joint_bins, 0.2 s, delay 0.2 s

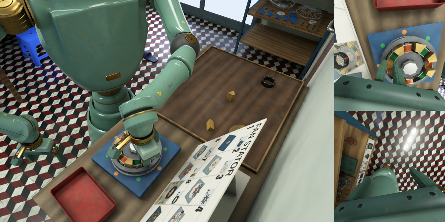R joints 70 71 -125 119 -155 54 -92, 250 -350 686, 0 0 -100, -49 -87 0, 108. L joints 81 -5 -77 56 105 -113 8, 541 -47 891, -1 0 -100, -100 -4 1, 18. Torso joints 305. Base. Camera 863 -155 1491, -57 33 -75, 48 88 1

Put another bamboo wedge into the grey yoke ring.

128 128 128 128 128 128 128 250 128 129 128 129 128 128 129 76 128 128 128 128
